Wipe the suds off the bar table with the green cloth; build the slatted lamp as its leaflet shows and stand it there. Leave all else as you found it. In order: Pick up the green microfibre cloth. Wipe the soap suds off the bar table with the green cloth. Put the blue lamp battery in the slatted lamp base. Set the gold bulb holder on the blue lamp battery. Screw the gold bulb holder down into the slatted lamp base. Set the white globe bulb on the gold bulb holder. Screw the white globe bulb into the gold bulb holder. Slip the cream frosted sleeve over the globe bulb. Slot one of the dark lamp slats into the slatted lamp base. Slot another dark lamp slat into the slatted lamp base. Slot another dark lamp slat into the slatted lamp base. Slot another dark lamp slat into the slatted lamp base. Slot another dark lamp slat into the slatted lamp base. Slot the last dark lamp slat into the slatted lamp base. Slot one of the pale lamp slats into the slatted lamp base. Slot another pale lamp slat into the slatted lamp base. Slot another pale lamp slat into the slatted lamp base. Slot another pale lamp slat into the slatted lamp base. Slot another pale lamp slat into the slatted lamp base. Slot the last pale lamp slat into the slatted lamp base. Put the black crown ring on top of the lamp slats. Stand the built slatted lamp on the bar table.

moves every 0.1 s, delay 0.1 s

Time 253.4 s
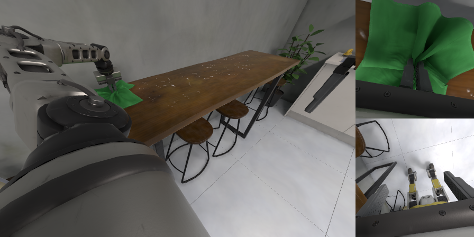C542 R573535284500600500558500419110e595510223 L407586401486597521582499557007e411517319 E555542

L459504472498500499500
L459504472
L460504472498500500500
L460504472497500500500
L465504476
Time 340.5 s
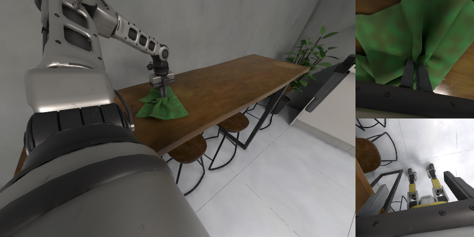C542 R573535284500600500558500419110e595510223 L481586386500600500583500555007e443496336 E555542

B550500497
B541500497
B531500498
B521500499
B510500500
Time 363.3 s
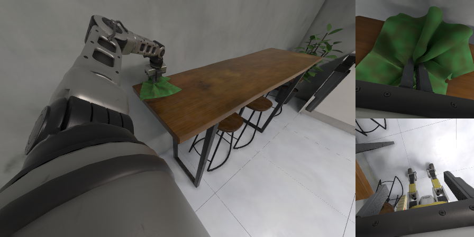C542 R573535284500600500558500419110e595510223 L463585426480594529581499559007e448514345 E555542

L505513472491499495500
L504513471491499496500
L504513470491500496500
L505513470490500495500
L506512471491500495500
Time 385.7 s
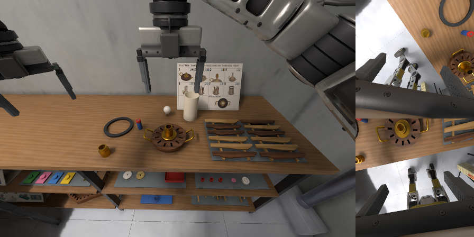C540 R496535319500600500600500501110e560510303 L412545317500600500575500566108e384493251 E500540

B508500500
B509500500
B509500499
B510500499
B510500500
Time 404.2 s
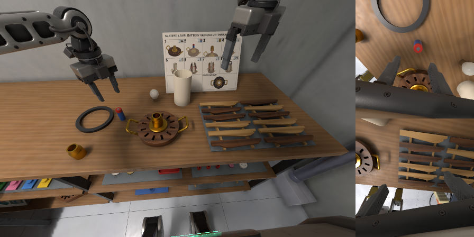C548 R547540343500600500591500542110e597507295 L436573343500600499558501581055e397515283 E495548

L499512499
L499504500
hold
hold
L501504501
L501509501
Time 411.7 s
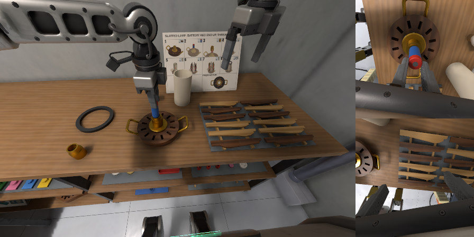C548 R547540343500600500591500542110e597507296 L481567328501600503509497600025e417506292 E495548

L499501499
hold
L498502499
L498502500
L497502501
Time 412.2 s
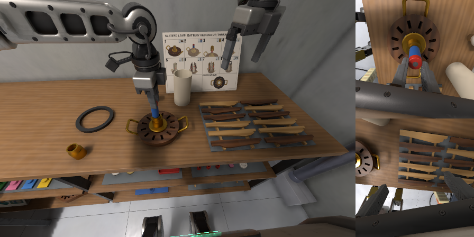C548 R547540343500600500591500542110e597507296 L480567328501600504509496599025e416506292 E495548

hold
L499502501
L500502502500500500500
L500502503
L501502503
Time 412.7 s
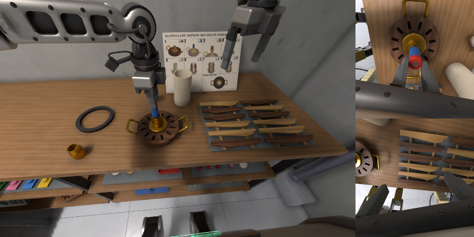C548 R547540343500600500591500542110e597507296 L480567328501600503509497600025e416506292 E495548

L502502502
L503501503
L503501502
hold
L502502501
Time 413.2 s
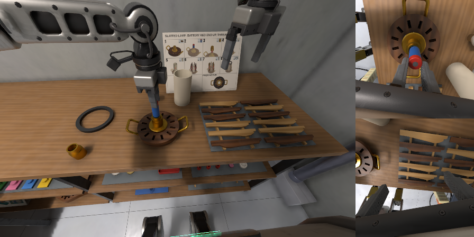C548 R547540343500600500591500542110e597507296 L481567328501600503509497600025e417506293 E495548

L502502500
L501501499
L501501501
hold
L501501502
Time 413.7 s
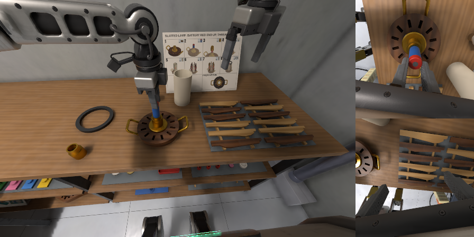C548 R547540343500600500591500542110e597507296 L481568328501600503509497600025e417506293 E495548

L500501501
L500502500500500500500
L500502500499500500500
hold
L500501500499500500500
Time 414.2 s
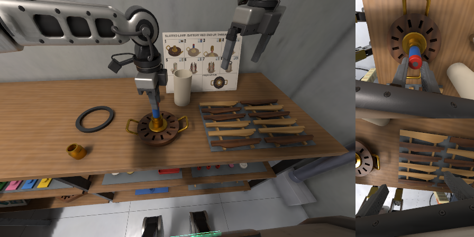C548 R547540343500600500591500542110e597507295 L481569328501600502509498600025e417507293 E495548

L500502499499500500500
L500502499
L501502500499500500500
L501502500
L500503500
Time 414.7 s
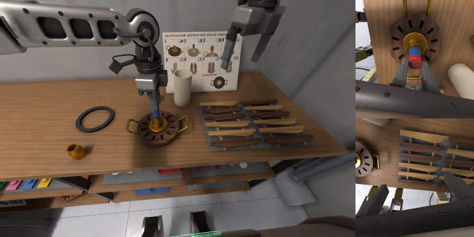C548 R547540343500600500591500542110e597507295 L481570328501600500509500600025e418508293 E495548

hold
L500502500
L500502499
L500502499
L500502500499500499500
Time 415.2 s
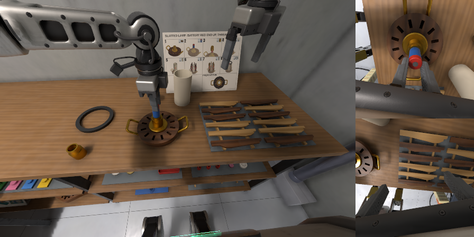C548 R547540343500600500591500542110e597507295 L481571328501600501509499600025e417508293 E495548

L500502500
L501502499
L501502499
L501503500
L500503500
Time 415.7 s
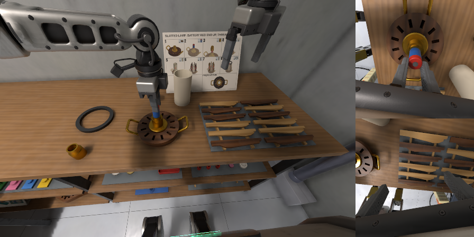C548 R547540343500600500591500542110e597507295 L481572328502600500509500600025e417509294 E495548

hold
L500502500
hold
L500502500
L500503500
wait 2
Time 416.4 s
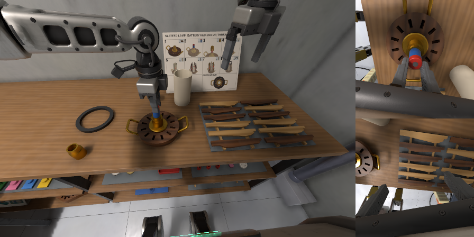C548 R547540343500600500591500542110e597507296 L481573328502600500509500600025e417510294 E495548

hold
hold
L500502500
L500500500
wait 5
L499500500500500501500
L498501500
L497503500500500502500
L498504500
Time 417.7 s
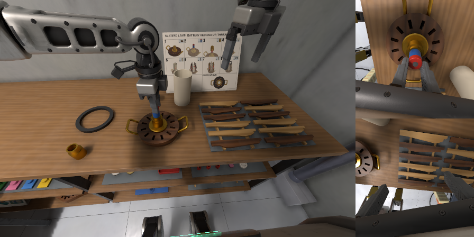C548 R547540343500600500591500542110e597507296 L481574328501600500509500600025e417510294 E495548

L499504499
L500504499
L500504499
L500504499
L500504499
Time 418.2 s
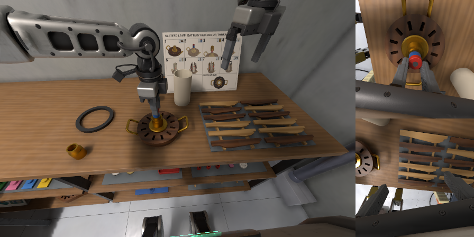C548 R547540343500600500591500542110e597507295 L480576328500600500509500600025e417510294 E495548

L500505499
L500505500
L500505500
L500505500
L499505499
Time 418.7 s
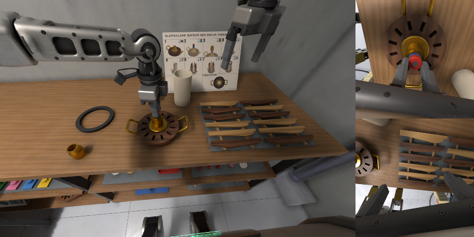C548 R547540343500600500591500542110e597507295 L480578328500600500509500600025e417512294 E495548

L499505499
L500504499
hold
hold
L500500500500500500500
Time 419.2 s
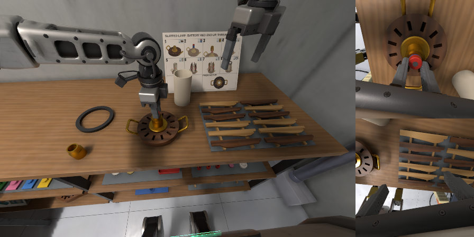C548 R547540343500600500591500542110e597507296 L480580328500600500509500600025e417513295 E495548

hold
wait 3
L500500501500500500526
L499501500
hold
hold
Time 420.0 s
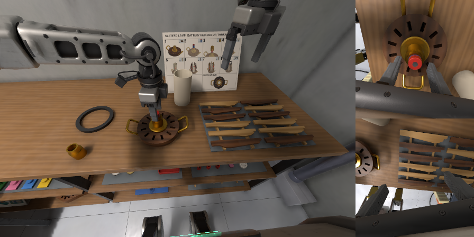C548 R547540343500600500591500542110e597507295 L480580328500600500509500600051e417513295 E495548

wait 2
L500490500500498500509
L499480500500495500522
L496474499500492500500
L490476497500489500500
L481485493500485500500
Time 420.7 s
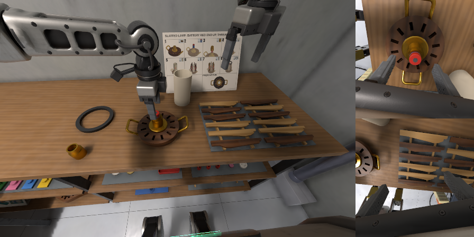C548 R547540343500600500591500542110e597507296 L479573328500600500502500600073e416509293 E495548

L472496490500483500500
L468502489499482500500
L468504490499482500500
L468503489500482501500
L467502488500482501500e474498479
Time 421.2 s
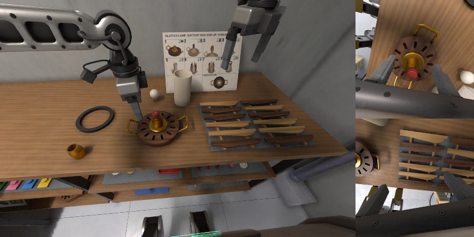C548 R547540343500600500591500542110e597507295 L465570323500600500471500596073e404507286 E495548

L467502488500482500500
L468502489500483500500
L468502489500483500500
L468501489499482500500
L468502488499482500500
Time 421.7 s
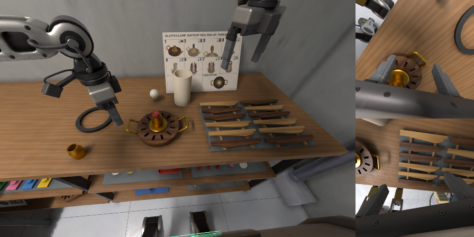C548 R547540343500600500591500542110e597507295 L447571316500600501441500581073e390508273 E495548

L469502489500482501500
L468502489500482501500e483504474
L468502488500482500500
L468503488500483500500
L470505488500483500500
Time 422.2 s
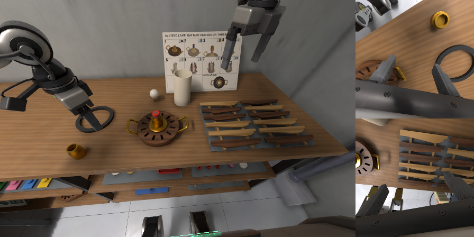C548 R547540343500600500591500542110e597507296 L428572309500600500415500553073e377513255 E495548

L474513489500482500500
L476521488499482501500
L477525488499482501500
L478524488500483500500
L482519490500486500500
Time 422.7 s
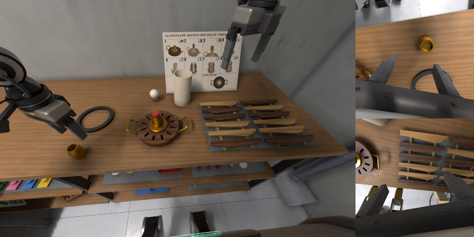C548 R547540343500600500591500542110e597507295 L416580303500600500403500525073e373519245 E495548

L487513493500490500500
L494507496500495500500
L498502499
hold
hold
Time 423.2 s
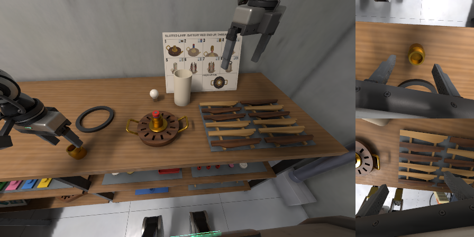C548 R547540343500600500591500542110e597507296 L410586300500600500400500510073e371523239 E495548

L499505500
L498511500
L497517500
L497521501
L498523500
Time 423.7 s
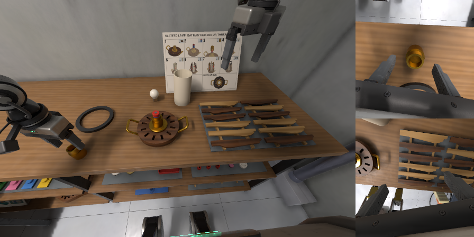C548 R547540343500600500591500542110e597507296 L409592300500600500400500510073e371524239 E495548

L499523499e501500504
L500519499
L500513500
L500507500
hold
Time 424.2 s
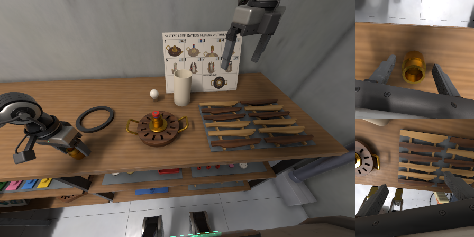C548 R547540343500600500591500542110e597507295 L408602300500600500400500510073e372525242 E495548

L500500500
hold
L500500500500500500460
L500500500500500500460
L500500500500500500460
L500500500500500500460
L500500500500500500490
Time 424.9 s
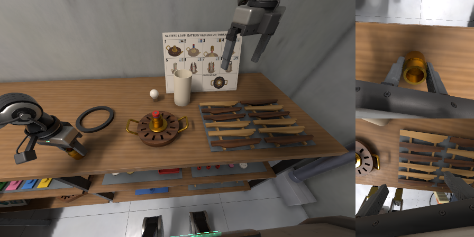C548 R547540343500600500591500542110e597507295 L408602300500600500400500510041e372525242 E495548

L500500500500500500490
L500500500500500500490
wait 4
L500490501
L501479502
L504468502500497500500
L509463502500493500500
L516466506500488501500
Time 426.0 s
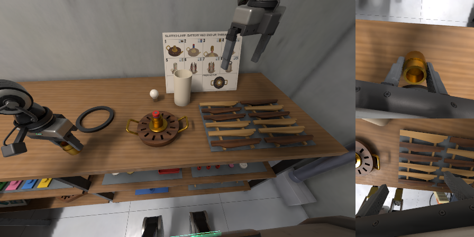C548 R547540343500600500591500542110e597507295 L410592301500600500400500507041e372524241 E495548

L522472509500484501500
L525474509500482500500
L526474509500482499500e509482521
L526476509500482500500
L527480510500481500500
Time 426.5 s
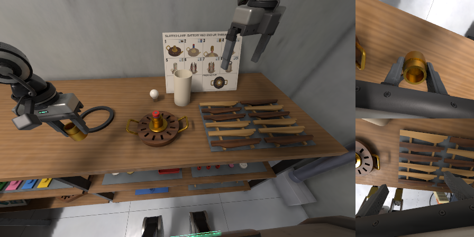C548 R547540343500600500591500542110e597507296 L423575305499600500404499473041e376515252 E495548

L530488511500481500500
L532495513500481499500
L533498513500482499500
L534498513500482500500e522487528
L534498513501481500500
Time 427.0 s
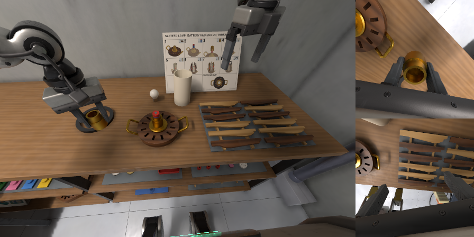C548 R547540343500600500591500542110e597507295 L439572311500600500417500444041e383509264 E495548

L534498513501481500500
L533498513500482500500
L532497513500482500500
L533497513500481499500
L533498513500481499500
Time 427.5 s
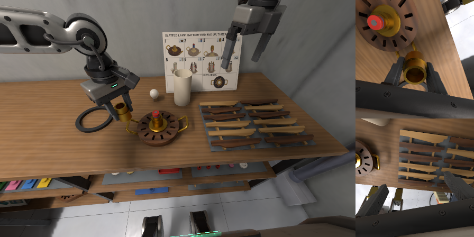C548 R547540343500600500591500542110e597507295 L457570319499600500442499419041e397504278 E495548

L534498514500482500500
L534497514501482500500e532492517
L534496514501481500500
L532498513501482500500
L522506509500488499500
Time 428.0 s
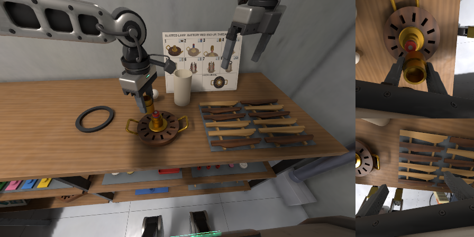C548 R547540343500600500591500542110e597507296 L477569327499600500477500403041e417500290 E495548

L509512504500495499500
L501509501
L500503500
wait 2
L500500500
L500501499
L500503498
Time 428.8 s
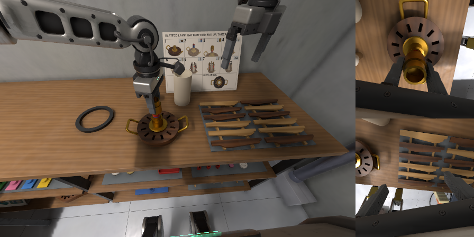C548 R547540343500600500591500542110e597507295 L480573328500600500481500402041e419502292 E495548

L499504498
L499504499
L499504500
L499505500
L499505500
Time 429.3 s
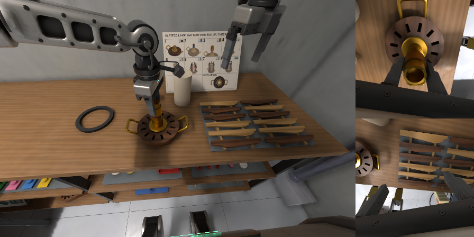C548 R547540343500600500591500542110e597507295 L479575327500600500481500402041e419503292 E495548

L499504500
L500504500
L500504500
L501504500
L501504500
